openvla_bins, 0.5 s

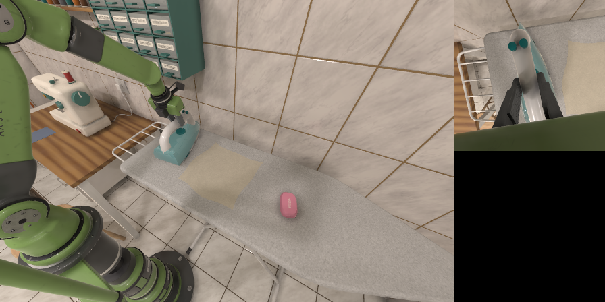R -195 -112 680, 12 46 88, 93 26 -26, 29. Camera 1390, 0 -72 -70

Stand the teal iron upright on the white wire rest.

80 104 120 128 135 134 0
